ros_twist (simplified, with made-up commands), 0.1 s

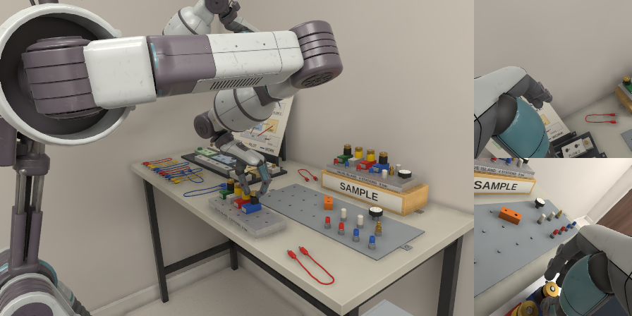R 548 -58 946, 2 -6 -100, 35 -93 7, 26, tips 21 35 153, 34 81 154, 8 81 154. L 752 160 1325, 0 0 -100, -100 0 0, 119, tips 22 14 152, 30 -130 154, 6 -130 154. Camera -125 -869 1372, 58 76 -29, 78 -62 -7

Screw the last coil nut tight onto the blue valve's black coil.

right_twist: {linear: {x: 0.000, y: -0.004, z: 0.000}, angular: {x: 0.01, y: 0.01, z: 2.08}}
right_gripper: {position: 0.026}
right_thumb: {thumb_x: 0.000, thumb_y: 0.000, thumb_z: 0.000}
right_index: {index_x: 0.000, index_y: 0.000, index_z: 0.000}
right_middle: {middle_x: 0.000, middle_y: 0.000, middle_z: 0.000}
left_twist: {linear: {x: 0.000, y: 0.000, z: 0.000}, angular: {x: 0.00, y: 0.00, z: 0.00}}
left_gripper: {position: 0.119}
left_thumb: {thumb_x: 0.000, thumb_y: 0.000, thumb_z: 0.000}
left_index: {index_x: 0.000, index_y: 0.000, index_z: 0.000}
left_middle: {middle_x: 0.000, middle_y: 0.000, middle_z: 0.000}
